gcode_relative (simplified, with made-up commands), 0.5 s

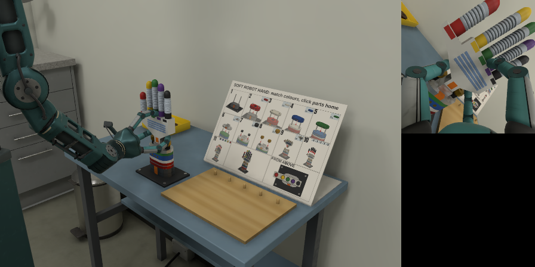R 453 -130 165, 91 -40 15, -42 -77 49, 74, tips 0 -44 152, 41 24 153, -38 22 152. Base. Camera -506 -655 590, 86 34 -38, 37 -93 -1

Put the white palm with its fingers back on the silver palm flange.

G91 G1 X0.0 Y0.2 Z-1.0 A0.0 B0.0 C0.0 S58.5
M100 (thumb) 0.0 8.1 -6.1
M100 (index) -10.0 -5.4 -14.3
M100 (middle) 8.3 -6.4 -10.9
